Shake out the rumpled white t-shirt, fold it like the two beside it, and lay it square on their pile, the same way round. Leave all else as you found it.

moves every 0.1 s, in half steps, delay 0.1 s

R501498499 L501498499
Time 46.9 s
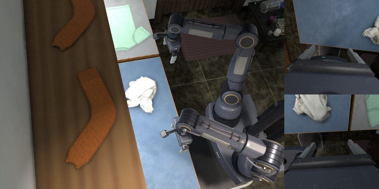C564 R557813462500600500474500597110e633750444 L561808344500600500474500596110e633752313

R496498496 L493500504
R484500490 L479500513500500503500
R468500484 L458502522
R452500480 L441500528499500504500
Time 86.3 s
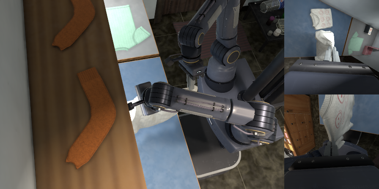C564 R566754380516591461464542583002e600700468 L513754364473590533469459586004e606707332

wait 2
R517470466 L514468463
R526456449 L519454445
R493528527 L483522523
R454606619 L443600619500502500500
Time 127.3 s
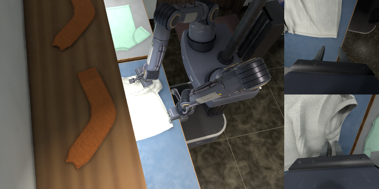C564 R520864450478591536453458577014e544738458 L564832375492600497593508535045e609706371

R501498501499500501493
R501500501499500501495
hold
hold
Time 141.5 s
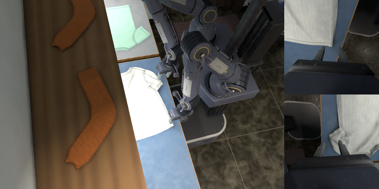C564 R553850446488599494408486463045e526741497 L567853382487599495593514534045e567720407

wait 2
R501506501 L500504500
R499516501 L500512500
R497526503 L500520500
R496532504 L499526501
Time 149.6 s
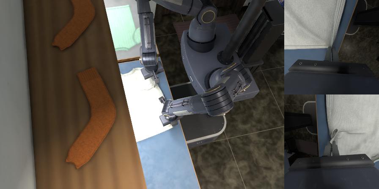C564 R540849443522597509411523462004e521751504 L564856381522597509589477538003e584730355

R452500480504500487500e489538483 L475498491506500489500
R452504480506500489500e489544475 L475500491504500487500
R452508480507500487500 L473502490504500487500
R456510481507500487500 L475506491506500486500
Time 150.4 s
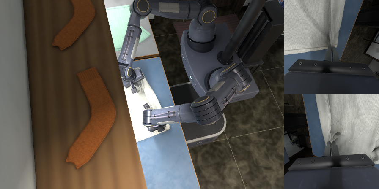C564 R520852434541590517417544465004e518768493 L553857376540590517583456536003e576743352

R477528491506500489500 L487512496506500489500
R484530493504500487500 L490514499504500487500
R489532497504500487500 L494516500504500487500
R494528500504500490500 L499512501504500490500
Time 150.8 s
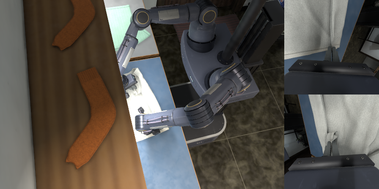C564 R514858432549585520422553467004e519778484 L549861375549585521578447533003e571751352

R500514500 L501506501503500494500
hold
hold
hold
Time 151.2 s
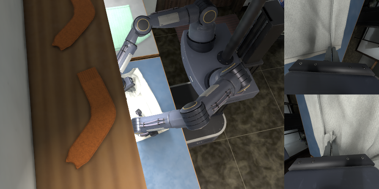C564 R513862431553582522425557468004e520783480 L549862375553582523575442532003e569755352

L501498501
hold
R500498503501500499500 L500498500500500497500
R499498501503500494500 L494498497501500496500
R496498499503500492500 L490498496503500494500
R494498497504500490500 L487498493503500492500
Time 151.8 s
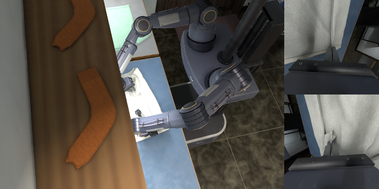C564 R513862431554581523426559468004e520784479 L548862374554581523574441532003e569757352

R496498499503500492500 L490500493503500492500
R497498500503500494500 L493498496503500494500
L497498500501500496500
hold
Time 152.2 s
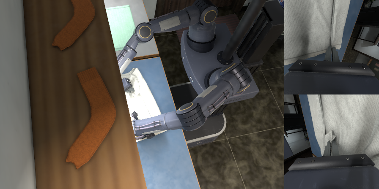C564 R511862430559577524429564470004e523788473 L546862373559577525571436530003e567761353

hold
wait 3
R501498504
hold
hold
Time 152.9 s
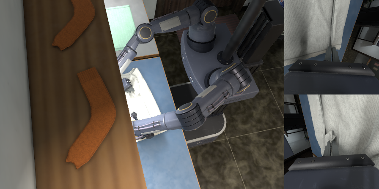C564 R511862430559577525429564470004e523789473 L546862373559576525570436530003e566761353

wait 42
R501500501500500500520 L501498501500500500519
hold
R503498503
hold
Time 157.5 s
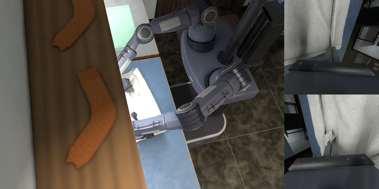C564 R511862430559577525429564470010e523789473 L546862373559576525570435530011e566761353

hold
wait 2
R501498501
hold
R500496500499500501500 L499494501500500503500
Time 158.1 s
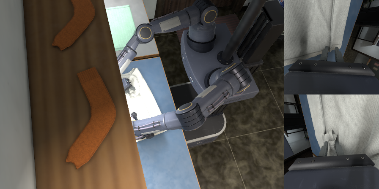C564 R511862430559577525429564470024e523789473 L546862373559576526570435530022e566761353

R497492500497500506500 L494492500497500506500
R490488499496500510500 L489490497494500511500
R483486497493500516500 L482486493493500516500
R476478493490500521500 L475480491491500520500
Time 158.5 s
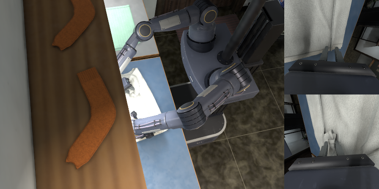C564 R509861430555580523426560469024e522786474 L544861372555580523574441532022e567759353

R470468490489500525500 L470470490489500525500
R473460490489500528500 L473460490489500528500
R476458493490500527500e493452535 L477458491490500527500
R484466504493500518500e494466531 L484470496493500518500
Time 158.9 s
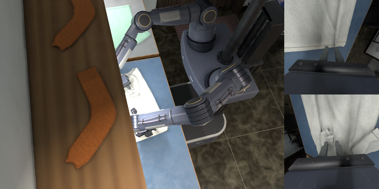C564 R503854427538591516416541464024e520775480 L537854369538591517583458536022e571748353

R487472513494500511500 L486478494494500511500
R484468518494500511500 L482474493496500510500
R482458524494500514500 L476468490496500510500
R482454530493500516500 L476466490494500511500
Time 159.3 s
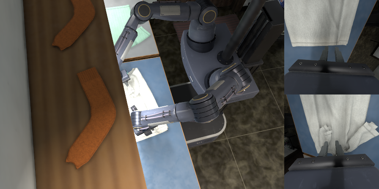C564 R499847430528595512412530463024e519767487 L533849367529595513587468538022e575742354

R482454530493500516500 L479468490496500513500
R480452531493500516500 L479468490496500513500
R480452528494500514500 L477468489494500511500
R480454528494500514500 L476466490494500511500
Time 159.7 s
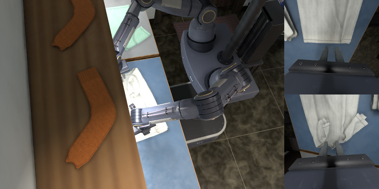C564 R495836436517598507410518461024e520756498 L528842365521597509589477538022e578737355

R482454527493500516500 L476466490496500513500
R482454530493500516500e511468545 L476466490496500513500
R483458528494500514500 L479468490494500511500
R486466523494500511500 L484474493496500510500
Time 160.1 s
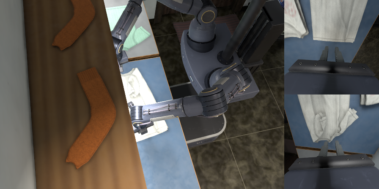C564 R490827442505600502408506461024e522748507 L522835362512599506591487539022e580733356

R491476514497500508500 L490482496497500506500
R499488507499500504500 L496490499
R501496501 L500496500499500501500
hold
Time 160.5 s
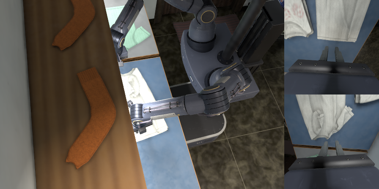C564 R488823444500600499408500461024e524743512 L520831361509600504591491539022e582730357

hold
hold
L503498503
L501498507 B500502500
L500498508 B500504500
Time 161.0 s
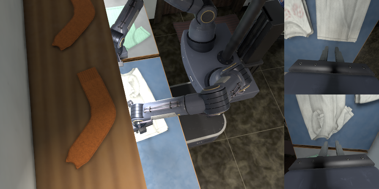C564 R488823444500600499408500461024e524743511 L520832361508600503591491539022e582730357

L500500508 B501505500
L501500510 B501505500
L500498514 B501506500
L500498517 B501508500
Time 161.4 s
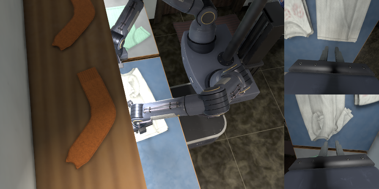C564 R488823442500600499408500461024e524744510 L520832361508600503591491540022e581730356

R501498501 L499498518e494506500 B501509500
L499500521 B501510500
L500500523 B501511500
L500498525 B502512500
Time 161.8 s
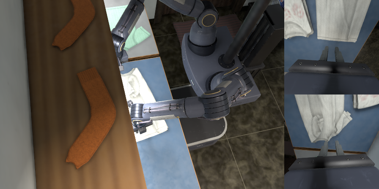C564 R489823438500600499408500461024e525744506 L520832361508600503591491540022e581730352

L499498527 B502513500
L497498525 B501514501
L498498530 B501514501
L498498530 B502515500
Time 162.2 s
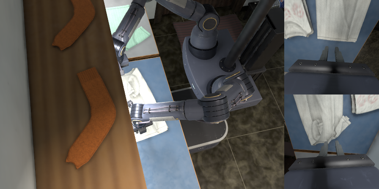C564 R490823432500600499408500460024e526744500 L521832361508600503591491540022e581730349

L497500531 B502515500
L497500531 B502515500
L498498533 B502516500
L497496534 B502517500
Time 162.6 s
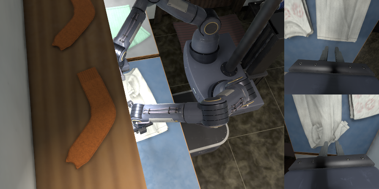C564 R491823425500600499408500460024e527744493 L520832361508600503591491540022e580729345

L498498533 B502517500
L497498534 B502517500
L497498534 B502516500
L497498534 B502516500
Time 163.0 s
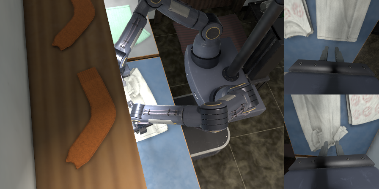C564 R492823418500600499408500460024e528744486 L521831361508600503591491540022e579729340

L498500533 B502517500
L498500533 B502517500
L497498531 B502516501
L497498531 B502515501
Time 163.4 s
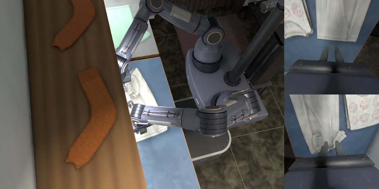C564 R493823411500600499408500460024e529744479 L521832361508600503591491540022e577729336

L498498530 B502515500
L498498530 B502514500
L499498527 B502514500
L499500524 B502513500
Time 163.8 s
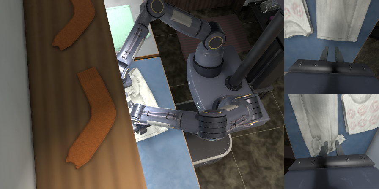C564 R494823404500600499408500460024e530744472 L521831360508600503591491540022e576729333

L499500524 B501512500
L500498523 B501511500
L500496520 B501510500
L500498517 B501508500
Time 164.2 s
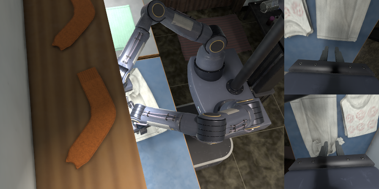C564 R495823399500600499408500460024e531744467 L521831360508600503591491540022e575729330

L500500517 B501508500
L499500516 B501507500
L500498511 B501506500
L500498508 B501504500
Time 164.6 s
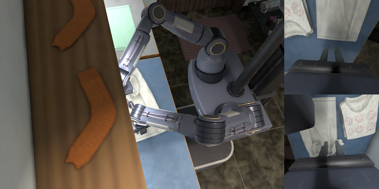C564 R495823396500600499408500460024e531744463 L521832360508600503591491540022e574729328

L501498507 B500503500
hold
L503498503
hold
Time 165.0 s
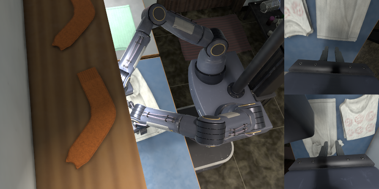C564 R496823395500600499408500460024e531744462 L521832360508600503591491540022e574729328

hold
hold
R496506510500506500516 L497506500500498500516
R489512520500514503500 L492512497500496500500
R480520531500522503500 L483520497500496500500
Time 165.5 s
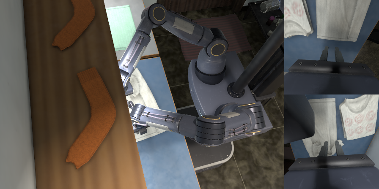C564 R495823396500600499408500462024e531744462 L521832360508600503591491540022e574730328

R476524538500526503500 L479528496501494499500
R473526541500528503500 L477532494501492499500
R474526542499528504500 L476532493501492499500
R474528542499530504500 L476530496500492500500
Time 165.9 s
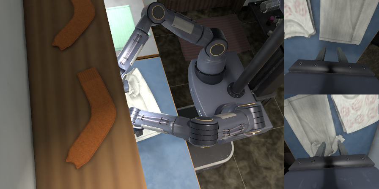C564 R489829403498600500402498480040e531745466 L516838359509599505589490544038e569735328

R474530540501530504500 L476528496500492500500
R474538537501526504500 L475528494500494500500
R477544528499522504500e490528510 L475530494501494499500
R482552515500520506500e487534501 L475530497501492499500
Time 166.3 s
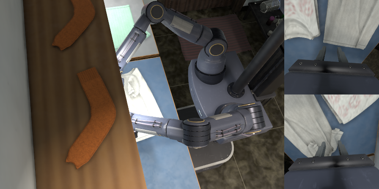C564 R483836412495600500400495501040e531747469 L510845358510599505586489549038e565743330

R484556504501516504500 L477528497500492500500
R489546497501510504500 L483520497500494500500
R494532497500508503500 L487514496500496500500
R499514499500504503500 L494508497
